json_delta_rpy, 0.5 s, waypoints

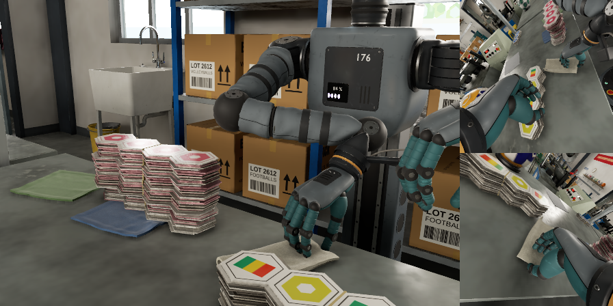R 352 68 18, 13 -4 -99, 95 -29 14, 34, tips 15 22 124, 21 72 126, 4 72 125, -12 73 122, -27 75 109. L 429 267 183, 0 -1 -100, -42 91 -1, 23, tips 15 -28 124, 21 -66 125, 4 -66 125, -13 -66 122, -28 -68 110. Camera 960 382 369, -74 -62 -27, -64 77 0

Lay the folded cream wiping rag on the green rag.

{"right": {"position": {"x": 0.7, "y": -0.4, "z": -3.4}, "rotation": {"roll": -0.2, "pitch": 0.0, "yaw": 0.0}, "grip": 0.21, "thumb": {"thumb_x": 0.0, "thumb_y": 5.0, "thumb_z": 0.0}, "index": {"index_x": 0.0, "index_y": -10.8, "index_z": 0.1}, "middle": {"middle_x": 0.0, "middle_y": -8.2, "middle_z": 0.0}, "ring": {"ring_x": 0.0, "ring_y": -8.4, "ring_z": 0.0}, "little": {"little_x": -0.1, "little_y": -8.4, "little_z": 0.0}}, "left": {"position": {"x": 0.9, "y": 0.4, "z": -0.8}, "rotation": {"roll": 0.0, "pitch": 0.1, "yaw": 0.0}, "grip": 0.25, "thumb": {"thumb_x": -0.1, "thumb_y": 0.0, "thumb_z": 0.0}, "index": {"index_x": 0.0, "index_y": 0.1, "index_z": 0.0}, "middle": {"middle_x": -0.5, "middle_y": 1.0, "middle_z": -0.5}, "ring": {"ring_x": 0.0, "ring_y": -0.1, "ring_z": 0.0}, "little": {"little_x": -0.4, "little_y": 0.4, "little_z": 0.0}}}
